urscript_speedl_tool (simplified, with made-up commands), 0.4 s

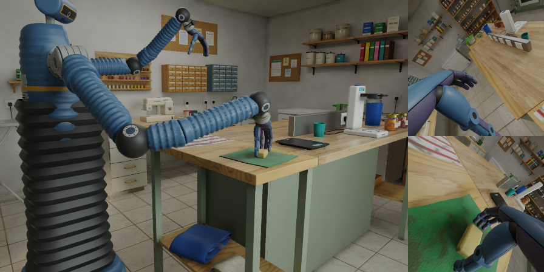R 237 273 1169, 0 100 0, 43 0 91, 93, tips 15 -12 141, 23 95 142, 6 95 142, -11 95 137. L -37 -195 1817, 0 100 0, -78 0 -62, 116, tips 15 27 139, 23 -110 142, 6 -111 142, -10 -111 137. Camera 1210, 0 17 98, 100 0 0

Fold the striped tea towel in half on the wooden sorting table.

right: speedl(in_tool([0.043, -0.003, -0.112, 0.00, 0.00, 0.00]), a=5)
right: rq_move(54)
right: set_thumb([0.000, 0.001, 0.005])
right: set_index([0.000, -0.005, 0.000])
right: set_middle([0.000, -0.005, 0.000])
right: set_ring([0.000, -0.005, 0.000])
left: speedl(in_tool([0.018, 0.106, 0.121, 0.05, 0.02, 0.21]), a=5)
left: rq_move(46)
left: set_thumb([0.000, -0.034, 0.003])
left: set_index([0.000, 0.033, 0.000])
left: set_middle([0.000, 0.035, 0.000])
left: set_ring([0.000, 0.035, 0.000])
